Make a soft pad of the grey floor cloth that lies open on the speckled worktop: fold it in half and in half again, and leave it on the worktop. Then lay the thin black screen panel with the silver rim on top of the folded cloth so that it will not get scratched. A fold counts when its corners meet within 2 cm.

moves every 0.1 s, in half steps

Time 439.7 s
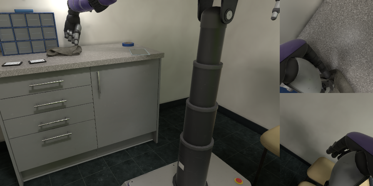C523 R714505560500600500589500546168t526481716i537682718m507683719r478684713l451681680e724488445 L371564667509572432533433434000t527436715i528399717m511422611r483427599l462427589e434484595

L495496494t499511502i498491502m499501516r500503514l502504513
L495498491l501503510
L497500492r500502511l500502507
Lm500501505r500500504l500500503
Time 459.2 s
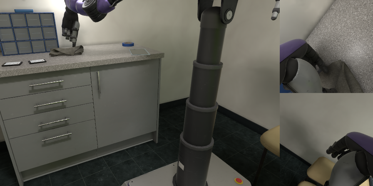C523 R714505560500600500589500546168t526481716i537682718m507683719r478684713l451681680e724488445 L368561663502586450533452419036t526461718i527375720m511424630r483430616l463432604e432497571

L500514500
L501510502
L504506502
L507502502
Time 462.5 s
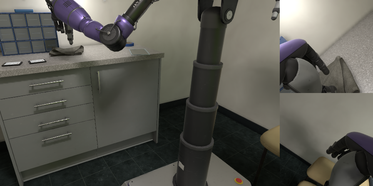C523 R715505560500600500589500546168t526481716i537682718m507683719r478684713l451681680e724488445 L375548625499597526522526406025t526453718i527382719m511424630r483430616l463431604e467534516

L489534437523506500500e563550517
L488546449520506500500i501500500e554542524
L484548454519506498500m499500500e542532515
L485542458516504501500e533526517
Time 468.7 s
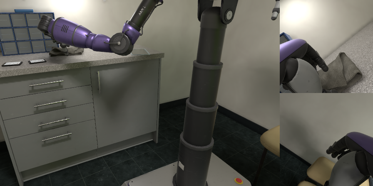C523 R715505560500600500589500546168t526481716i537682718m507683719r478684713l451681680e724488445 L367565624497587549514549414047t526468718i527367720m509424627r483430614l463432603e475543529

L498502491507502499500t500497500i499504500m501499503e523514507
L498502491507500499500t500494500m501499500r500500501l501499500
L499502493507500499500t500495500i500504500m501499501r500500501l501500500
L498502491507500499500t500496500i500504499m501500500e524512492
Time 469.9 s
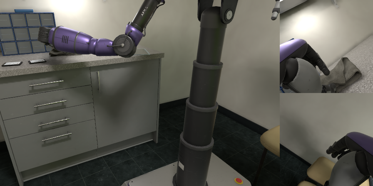C523 R714505560500600500589500546168t526481716i537682718m507683719r478684713l451681680e724488445 L367564620495576565512565425015t527446716i528386718m511424626r483429612l463431601e480545524

L499504493507500499500t499504501i499497501m500500504l500501502e523510487
L498502494508500501500t500489498i501511498m500500497r500500497l501499497e520508480
L498502494508500501500t500497500i500504500m500500501r499500500l501500500e521508484
L499502496508500501500t499499501r500500501
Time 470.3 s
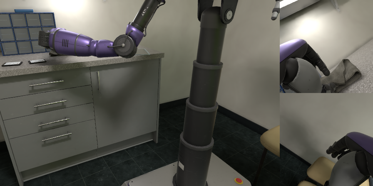C523 R715505560500600500589500546168t526481716i537682718m507683719r478684713l451681680e724488445 L368564619495572570511570429011t527444716i527389718m511424627r483429613l463431602e481545522

L498502497507500499500i499499502
L497500500504500499500t500502500i499500500
L497496502t501493498i501508498m500500497r500500497l500500498
L496492505t501500500i500503500m499500500r499500500l500500501
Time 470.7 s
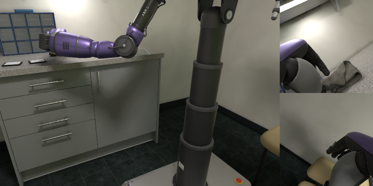C523 R714505560500600500589500546168t526481716i537682718m507683719r478684713l451681680e724488445 L368563620494569572511572432014t526446717i527388719m511424629r483429615l463432604e481546523

L498492507t500501501r500500501l500500501
L501494507
L502494506
L505496506
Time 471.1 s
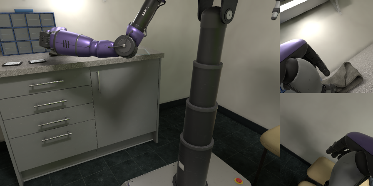C523 R715505560500600500589500546168t526481716i537682718m507683719r478684713l451681680e724488445 L368561621494569572511572431015t526447718i527389720m511424630r483429616l462432605e481546523

L505496506
L505498506
L502500506
hold
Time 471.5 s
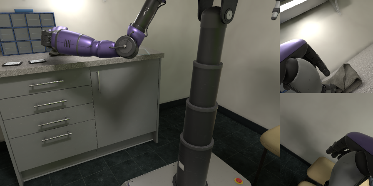C523 R715505560500600500589500546168t526481716i537682718m507683719r478684713l451681680e724488445 L370561623494570572511572431015t526447718i527389720m511424630r483429616l462432605e483546523

L497500500
hold
hold
L495502491502500499500
L495504484
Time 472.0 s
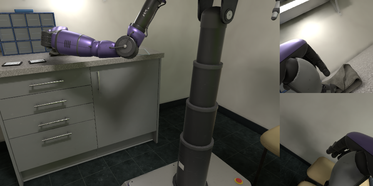C523 R715505560500600500589500546168t526481716i537682718m507683719r478684713l451681680e724488445 L370561622494569572512572432015t526447718i527389720m511424630r483429616l462432605e483546523

L493508478
L493510475
L492514473e516508501
L492514473499502498500t500504500i499497500e515510503
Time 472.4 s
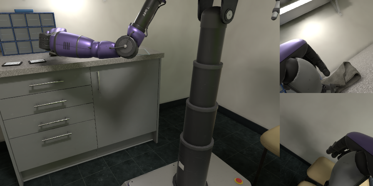C523 R715505560500600500589500546168t526481716i537682718m507683719r478684713l451681680e724488445 L369563617495568573511573432015t526447718i527389720m511424630r483429616l462432605e483546522

L492510481t500512500i499488500
L494502489t500520500i499480500
L495496494497500500500t500524500i499475500
L496498495494500499500t500525500i500474500
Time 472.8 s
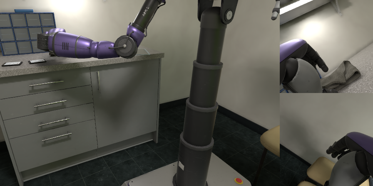C523 R715505560500600500589500546168t526481716i537682718m507683719r478684713l451681680e724488445 L368563615495569572511572432047t526467718i526365720m511424630r483429616l462432605e482546522

L496498495494500499500t500529500i500475500
L496502495494500499500t500540499i500475500
L496506495t500548497i500475499e520510502
L498512497496500498500t500551495i500481499e521514511
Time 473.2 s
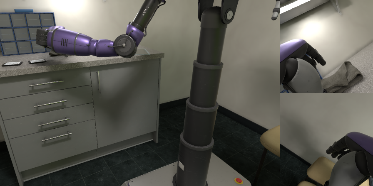C523 R715505560500600500589500546168t526481716i537682718m507683719r478684713l451681680e724488445 L368559614495571570512570430081t528485720i526330720m510424630r483429616l462432605e480545521

L497518500493500498500t500545494i500489499e521514507
L497524500493500498500t501541493i500496500
L497528500494500499500t500545489
L497528500496500501500t500546488
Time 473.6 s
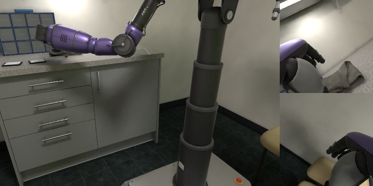C523 R715505560500600500589500546168t526481716i537682718m507683719r478684713l451681680e724488445 L368558616496575566513566426094t529494721i526323719m510424630r483429616l462432605e479544522

L498528501494500499500
L498530501496500498500t498543488
L497530500497500500500t498541488
L497530500497500500500t498540488
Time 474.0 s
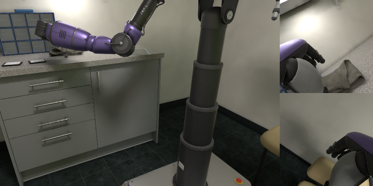C523 R715506560500600500589500546168t526481716i537682718m507683719r478684713l451681680e724488445 L367558617497579562514561422103t530503719i526323719m510424630r483429616l462432605e477543521

L498530501497500500500t497538488
L498530501498500501500t497537488
L498528501498500501500t497535488
L497528502498500501500t496532489
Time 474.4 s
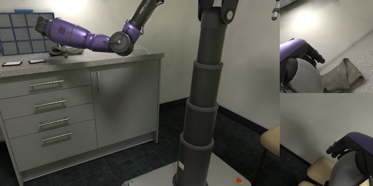C523 R715506560500600500589500546168t526481716i537682718m507683719r478684713l451681680e724488445 L367558619498583556515556418115t529514717i526323719m510424630r483429616l462432605e475542520

L497528502498500501500
L497528502498502501500t497523492
L495526504500502500500t498519493
L495524504503500500500t497514495
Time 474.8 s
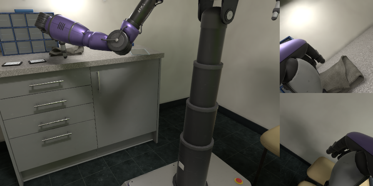C523 R715505560500600500589500546168t526481716i537682718m507683719r478684713l451681680e724488445 L367559620499586550515550415124t527524714i526323719m510424630r483429616l462432605e473540519

L496524505503500500500t498509496
L496522505500500500500t498505498
L495518506500502500500t498503499
L496516508500502500500t498500500
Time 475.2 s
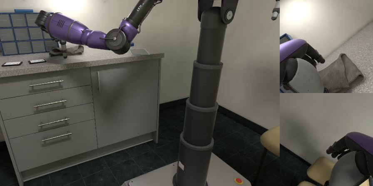C523 R715505560500600500589500546168t526481716i537682718m507683719r478684713l451681680e724488445 L367560622500589545515545412127t527526714i526323719m510424630r483429616l462432605e471538520

L496514508498500501500t497497501
L495512509498500501500t497494502
L496510511498502501500t497492502
L497508512497502500500t498491503
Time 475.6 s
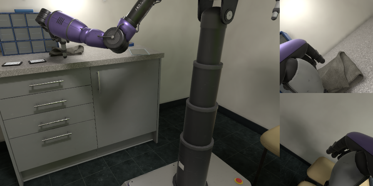C523 R715505560500600500589500546168t526481716i537682718m507683719r478684713l451681680e724488445 L366562623501592540515539409122t525521715i526323719m510424630r483429616l462432605e468537520

L494508512497500500500t499490503
L494508512494500499500t500492502
L496506511494500499500
L496506511494500499500t501497501
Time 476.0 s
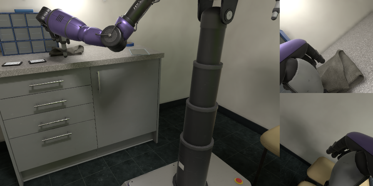C523 R715505560500600500589500546168t526481716i537682718m507683719r478684713l451681680e724488445 L366563626502594534516534407112t524512717i526323719m510424630r483429616l462432605e465535521

L495504509493500501500t501501500e503504508
L495504509492500499500t501501500
L495506509490500500500t501501500
L496506511490500500500t501501500
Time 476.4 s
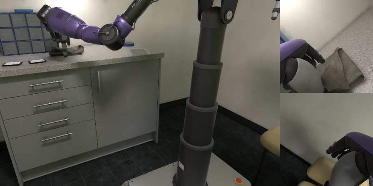C523 R715505560500600500589500546168t526481716i537682718m507683719r478684713l451681680e724488445 L366565628503596528516527405114t526514718i526323719m510424630r483429616l462432605e462533523

L495504514490500500500
L495504516492500499500
L495506509494500499500
hold
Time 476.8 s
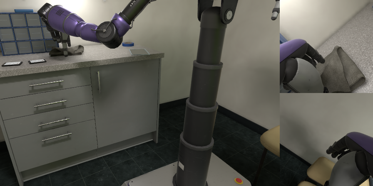C523 R715505560500600500589500546168t526481716i537682718m507683719r478684713l451681680e724488445 L365566630504598522516521404114t526514718i526323719m510424630r483429616l462432605e459530525

hold
hold
L501500507498500501500
L501500514497500500500
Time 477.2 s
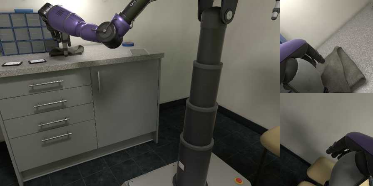C523 R715505560500600500589500546168t526481716i537682718m507683719r478684713l451681680e724488445 L366565631504598522516521404114t526514718i526323719m510424630r483429616l462432605e459531525

L501500517497500500500
L501498514497500500500
L503498513497500500500
L501498514497500500500
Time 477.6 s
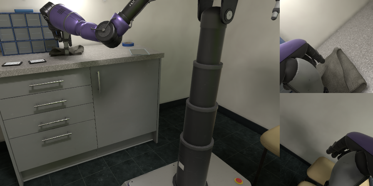C523 R715505560500600500589500546168t526481716i537682718m507683719r478684713l451681680e724488445 L366565634504598519516518403114t526514718i526323719m510424630r483429616l462432605e458530527

L502500516497500500500
L502500516496500501500
L500502513
L499500511497500500500
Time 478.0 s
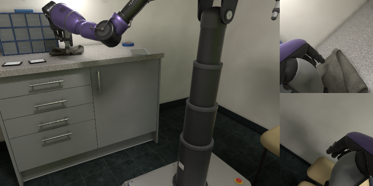C523 R715505560500600500589500546168t526481716i537682718m507683719r478684713l451681680e724488445 L367565638504599516516515403114t526514718i526323719m510424630r483429616l462432605e457529529

L500502510
L500502510497500500500
L499504508
L499502508
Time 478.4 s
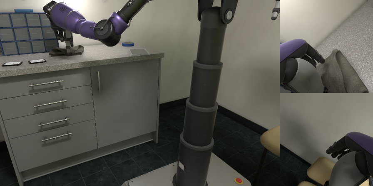C523 R715505560500600500589500546168t526481716i537682718m507683719r478684713l451681680e724488445 L368566640504599514517513402114t526514718i526323719m510424630r483429616l462432605e455528530

L498502504500500500500
hold
hold
hold
L501496494503504500500i500502501e514514499
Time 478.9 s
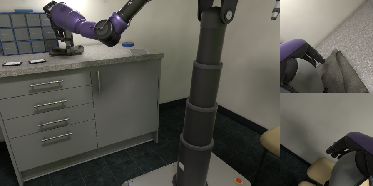C523 R715505560500600500589500546168t526481716i537682718m507683719r478684713l451681680e724488445 L368566640504599514517513402114t526514718i526323719m510424630r483429616l462432605e455528531

L503490490508506501500t500494501i500507502m500500498r500500498l501500498e521518494
L503490490511506501500t500498500i500504500m501500500r499500500l501500500
L501490489510504503500t500497499i500501499
L501492492508504501500t500498499m500500501r500500501
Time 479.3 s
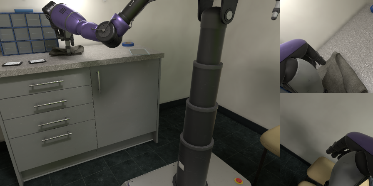C523 R715505560500600500589500546168t526481716i537682718m507683719r478684713l451681680e724488445 L369564639503598520512519403106t527510718i526332721m511424629r483430615l463432604e458531529

L501494492508506501500t500496500i500499498
L501496492510506500500t500494500i500498497
L501496489509504498500t500493501i500497499m500500498r500500498l500500499
L501496489507504499500t500497500i500496499m500499500r499500500l501500500
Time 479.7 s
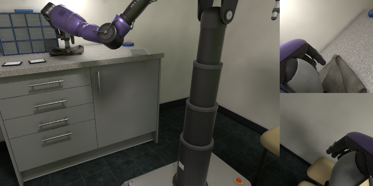C523 R715505560500600500589500546168t526481716i537682718m507683719r478684713l451681680e724488445 L370562637502596528508527404099t527503718i526332720m511424629r483430615l463432604e460532528

L501496492507506499500t500496500i500502500m500500501
L501496492507506499500i500508499r500500501
L500496490507504499500t500496500i500509500
L500496490507504499500t500496500i500502500
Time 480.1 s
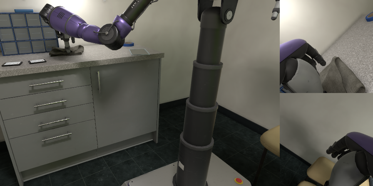C523 R714505560500600500589500546168t526481716i537682718m507683719r478684713l451681680e724488445 L371561636502594533504533406092t527499718i526339720m511424630r483430616l463432604e462533526

L499496493508504501500i500503500
L499498493508504501500t500496500
L500498490507504499500t499496500i500506500
L500498490506506498500i500503500
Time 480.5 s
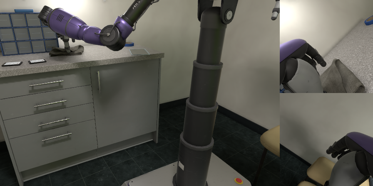C523 R715505560500600500589500546168t526481716i537682718m507683719r478684713l451681680e724488445 L371559635502592539501539408085t527494718i526342720m511424630r483430616l463432604e463534526

L498500491507506499500t500496500i500507500
L499500493507504499500i500503500
L499500493506504501500t500493500i500506500
L498498491506504501500t500496500
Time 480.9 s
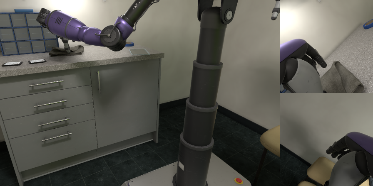C523 R715505560500600500589500546168t526481716i537682718m507683719r478684713l451681680e724488445 L372559634503589545497545411077t526489718i526348720m511424630r483430616l463432604e464535526

L497500490506504498500t500493500i500507500
L498502491506506498500t500497500i500503500
L499500493507506499500t500493500i500503500
L498500491506504501500t500497500i500504500
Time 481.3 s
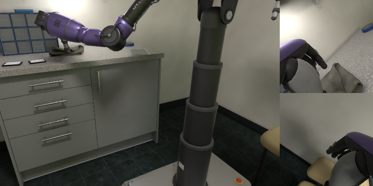C523 R714505560500600500589500546168t526481716i537682718m507683719r478684713l451681680e724488445 L372558632505587549493550414068t526483718i526354720m511424630r483430616l463432604e464535526

L498500491506504501500t500497500
L497500492507504499500t500496500i500504500
L497502492506504498500t500492500i500504500
L497502492506504498500t500496500i500505500
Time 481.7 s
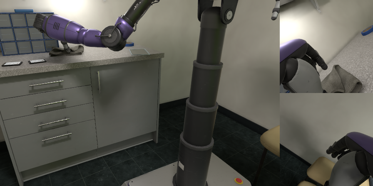C523 R715505560500600500589500546168t526481716i537682718m507683719r478684713l451681680e724488445 L373558631506584554491554417060t526477718i526359720m511424630r483430616l463432604e464535526

L497500492507504499500t500496500i500505500
L497502492504504499500t500497500i500505500
L497502492504502499500t500493500i500506500
L495502494506500498500t500496500i500506500
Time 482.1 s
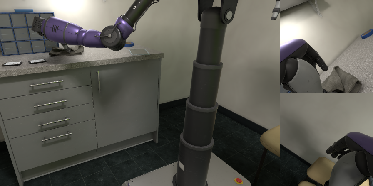C523 R715505560500600500589500546168t526481716i537682718m507683719r478684713l451681680e724488445 L373558630508581558488559420051t526472718i527365720m511424630r483430616l463432604e464535527

L497504492506500498500t500496500i500506500
L498502494506500498500t500496500i500505500
L496502495506500498500t500496500i500506500
L495504494506500498500t500495500
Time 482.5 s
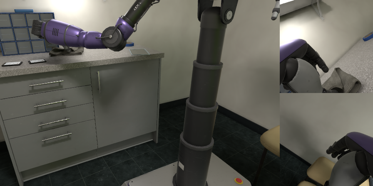C523 R715505560500600500589500546168t526481716i537682718m507683719r478684713l451681680e724488445 L373558629508578562489563423043t527467718i527372720m511424630r483430616l463432604e465536527

L495504494506500498500t500495500i500506500
L495504494506500498500t500494500
L496504495504500499500t500493500i499506500
L498504494506500501500t500494499i500506499
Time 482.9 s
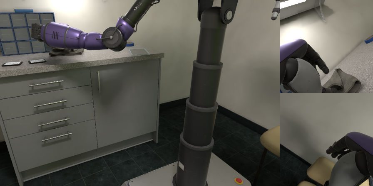C523 R715505560500600500589500546168t526481716i537682718m507683719r478684713l451681680e724488445 L372558628509574566490567426033t527460718i527378720m511424630r483430616l463432604e465536528

L498504494507500499500t500488498i500513497m500500495r500499496l500499496e519512492
L495504494506500498500t500495500i500504500m500499500r499500500l500499500
L495504494506500498500t500495499i500504499m500500499r500500499l500500499
L496506495506500498500t501487497i501512497m500500497r500500497l501500498e518512491
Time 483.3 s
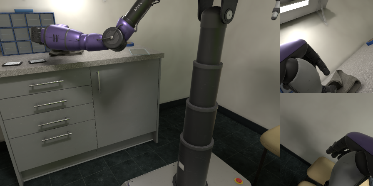C523 R715505560500600500589500546168t526481716i537682718m507683719r478684713l451681680e724488445 L372558627509571570490570430021t526452717i527385719m511424628r482429614l463431603e466537527

L496506495506500498500t500498500i499503500m500500502r500500501l501501501e517510487
L495504494504500499500
L497504492504500499500t499504502i499497502l500500503
Li500501500m500499501
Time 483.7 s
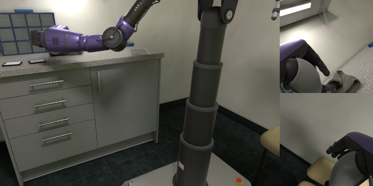C523 R715505560500600500589500546168t526481716i537682718m507683719r478684713l451681680e724488445 L373559626510567573491574433017t526449717i527388719m511424630r482430615l463432604e466536526

Lt501491498i501510497m500500496r500499496l500499497
L496500498500500500500t500499500i500501500m499500500r500501500l501500500
L496502498t500495499i500504499m500500499r500500499l501500499
Lt500491498i501508498m500500495r500499496l501499496
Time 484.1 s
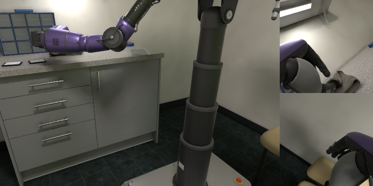C523 R715505560500600500589500546168t526481716i537682718m507683719r478684713l451681680e724488445 L373559626510567574491574434010t527445717i527392719m511424629r483430615l463432603e466536527

Lt499503501i499497501m500500501r500500501l500500501
Lt500502501i499498501m500500502r500500502l500500501
Lt499508502i498492502l500500503
Lt500503501m500499502r500500501l501500501
